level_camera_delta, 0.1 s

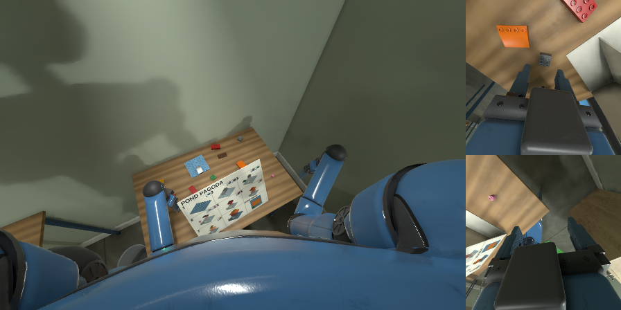R 408 750 334, 0 100 0, 99 0 -11, 94. L -317 829 212, 0 100 0, 94 0 -34, 52. Base. Camera 1682, 0 85 53, 100 0 0

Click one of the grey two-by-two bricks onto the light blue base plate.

R500500500 L502500498500500500500 B500500500
